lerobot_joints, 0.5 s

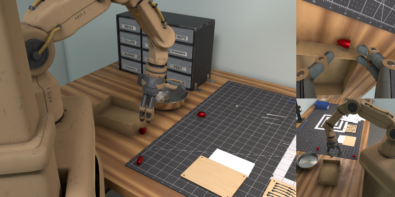R joints 53 60 83 -9 54 130, 268 -252 63, -4 18 -98, -92 37 10, 34, tips 0 -25 122, 10 23 123, -10 23 123. Torso joints 460. Camera -516 -147 536, 87 -12 -47, -14 -99 -1
{"j1.pos": 53.4, "j2.pos": 60.4, "j3.pos": 82.7, "j4.pos": -8.7, "j5.pos": 54.5, "j6.pos": 130.1, "grip.pos": 32, "thumb_x.pos": 0.0, "thumb_y.pos": -24.7, "thumb_z.pos": 122.0, "index_x.pos": 9.7, "index_y.pos": 23.2, "index_z.pos": 122.9, "middle_x.pos": -9.7, "middle_y.pos": 23.3, "middle_z.pos": 123.0, "t1.pos": 460.2}

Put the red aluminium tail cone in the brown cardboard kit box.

{"j1.pos": 53.6, "j2.pos": 60.8, "j3.pos": 82.8, "j4.pos": -7.6, "j5.pos": 54.0, "j6.pos": 130.3, "grip.pos": 32, "thumb_x.pos": 0.0, "thumb_y.pos": -24.6, "thumb_z.pos": 122.0, "index_x.pos": 9.7, "index_y.pos": 23.6, "index_z.pos": 123.0, "middle_x.pos": -9.7, "middle_y.pos": 23.6, "middle_z.pos": 123.0, "t1.pos": 460.2}
